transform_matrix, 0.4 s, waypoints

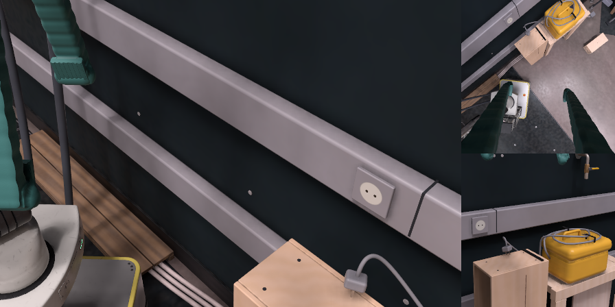R 446 -385 1309, 0 0 -100, 0 -100 0, 190. Camera 655 -815 1636, -2 77 -64, 100 3 0
matrix: 1.000 0.000 0.000 0.446 0.000 -1.000 0.000 -0.385 0.000 0.000 -1.000 1.309; gripper: 0.190

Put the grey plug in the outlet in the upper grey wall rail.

matrix: 1.000 0.000 0.000 0.461 0.000 -1.000 0.000 -0.382 0.000 0.000 -1.000 1.297; gripper: 0.176
